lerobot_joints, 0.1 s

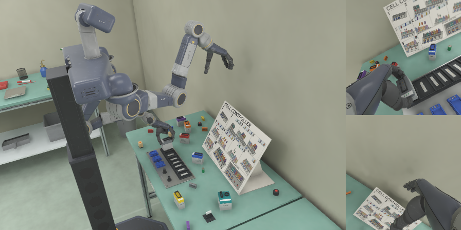R joints -28 77 10 77 -26 -115 4, 571 -46 500, 0 0 -100, 100 0 0, 96, tips 15 -12 123, 21 106 124, 4 106 125, -13 107 122, -28 104 102. L joints 16 -31 -16 116 7 -49 -4, 331 119 76, 1 -23 -97, -100 0 -1, 50, tips 15 -12 124, 24 -78 125, 6 -78 125, -10 -43 56, -22 -42 51. Torso joints 680. Base. Camera -68 -1171 986, 29 82 -49, 92 -38 -9
{"right_j1.pos": -28.2, "right_j2.pos": 77.1, "right_j3.pos": 9.6, "right_j4.pos": 76.9, "right_j5.pos": -25.8, "right_j6.pos": -115.4, "right_j7.pos": 3.9, "right_grip.pos": 100, "right_thumb_x.pos": 14.9, "right_thumb_y.pos": -12.0, "right_thumb_z.pos": 123.1, "right_index_x.pos": 21.1, "right_index_y.pos": 105.6, "right_index_z.pos": 124.2, "right_middle_x.pos": 3.9, "right_middle_y.pos": 106.2, "right_middle_z.pos": 125.3, "right_ring_x.pos": -12.6, "right_ring_y.pos": 106.7, "right_ring_z.pos": 121.6, "right_little_x.pos": -28.2, "right_little_y.pos": 104.3, "right_little_z.pos": 102.2, "left_j1.pos": 16.2, "left_j2.pos": -31.4, "left_j3.pos": -15.9, "left_j4.pos": 116.3, "left_j5.pos": 7.5, "left_j6.pos": -48.9, "left_j7.pos": -4.2, "left_grip.pos": 52, "left_thumb_x.pos": 15.2, "left_thumb_y.pos": -12.3, "left_thumb_z.pos": 124.5, "left_index_x.pos": 23.8, "left_index_y.pos": -77.6, "left_index_z.pos": 125.4, "left_middle_x.pos": 6.0, "left_middle_y.pos": -77.5, "left_middle_z.pos": 125.2, "left_ring_x.pos": -10.0, "left_ring_y.pos": -42.8, "left_ring_z.pos": 55.9, "left_little_x.pos": -21.8, "left_little_y.pos": -41.6, "left_little_z.pos": 50.7, "t1.pos": 680.4, "forward.pos": 0.0, "left.pos": 0.0, "turn_left.pos": 0.0}

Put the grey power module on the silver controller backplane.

{"right_j1.pos": -28.2, "right_j2.pos": 77.1, "right_j3.pos": 9.6, "right_j4.pos": 76.9, "right_j5.pos": -25.8, "right_j6.pos": -115.4, "right_j7.pos": 3.9, "right_grip.pos": 100, "right_thumb_x.pos": 14.9, "right_thumb_y.pos": -11.9, "right_thumb_z.pos": 123.1, "right_index_x.pos": 21.1, "right_index_y.pos": 105.6, "right_index_z.pos": 124.3, "right_middle_x.pos": 3.9, "right_middle_y.pos": 106.2, "right_middle_z.pos": 125.3, "right_ring_x.pos": -12.6, "right_ring_y.pos": 106.7, "right_ring_z.pos": 121.6, "right_little_x.pos": -28.2, "right_little_y.pos": 104.3, "right_little_z.pos": 102.2, "left_j1.pos": 16.1, "left_j2.pos": -31.5, "left_j3.pos": -15.6, "left_j4.pos": 116.1, "left_j5.pos": 7.8, "left_j6.pos": -48.5, "left_j7.pos": -4.5, "left_grip.pos": 37, "left_thumb_x.pos": 17.2, "left_thumb_y.pos": -39.2, "left_thumb_z.pos": 119.5, "left_index_x.pos": 22.8, "left_index_y.pos": -64.6, "left_index_z.pos": 123.4, "left_middle_x.pos": 5.7, "left_middle_y.pos": -65.2, "left_middle_z.pos": 121.9, "left_ring_x.pos": -10.4, "left_ring_y.pos": -42.4, "left_ring_z.pos": 55.9, "left_little_x.pos": -21.3, "left_little_y.pos": -41.5, "left_little_z.pos": 50.8, "t1.pos": 680.5, "forward.pos": 0.0, "left.pos": 0.0, "turn_left.pos": 0.0}
